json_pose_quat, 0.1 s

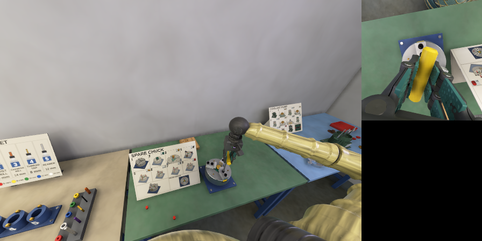R 440 -466 260, 0 1 -100, 57 82 0, 20. Base. Camera 131 -37 834, 76 -33 -57, -40 -92 0
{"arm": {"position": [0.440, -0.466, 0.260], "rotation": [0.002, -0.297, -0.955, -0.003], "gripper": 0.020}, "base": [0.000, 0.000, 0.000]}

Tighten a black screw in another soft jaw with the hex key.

{"arm": {"position": [0.439, -0.466, 0.261], "rotation": [0.005, -0.505, -0.863, -0.004], "gripper": 0.000}}
